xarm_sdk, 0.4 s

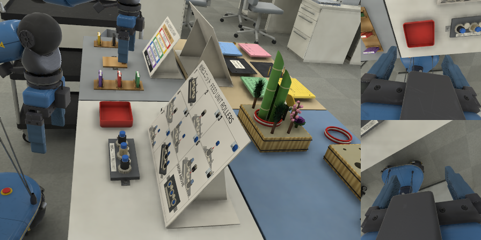R 521 -328 200, 0 0 -100, 0 -100 0, 94. L 606 75 250, 0 0 -100, 0 -100 0, 94. Base. Camera 791 -913 651, 1 85 -53, 99 7 14
right.set_servo_cartesian([520.9, -327.8, 200.0, 180.0, 0.0, 0.0])
right.set_gripper_position(850)
left.set_servo_cartesian([605.5, 75.4, 249.6, 180.0, 0.0, 0.0])
left.set_gripper_position(850)
base.move(0.0, 0.0, 0.0)

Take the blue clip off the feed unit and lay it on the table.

right.set_servo_cartesian([521.0, -327.9, 200.0, 180.0, 0.0, 0.0])
left.set_servo_cartesian([605.5, 75.3, 249.6, 180.0, 0.0, 0.0])
base.move(56.3, -38.2, 0.1)
